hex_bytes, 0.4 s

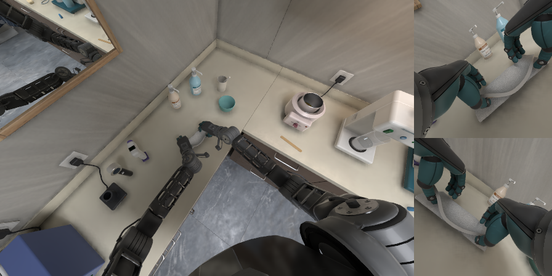R -18 778 365, -24 95 18, -74 -30 60, 35, tips 15 22 125, 21 72 125, 4 72 125, -12 72 122. L -124 778 288, -12 95 28, 44 31 -84, 35, tips 15 -21 124, 21 -72 126, 4 -72 125, -12 -72 122. Base. Camera 1696, 0 92 39, 100 0 0

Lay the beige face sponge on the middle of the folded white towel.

7FE80C8048C17F77FCA268008008008008008008008008008008008008088097F67397FF7FCA23800800800800800800800800800800800800800800800
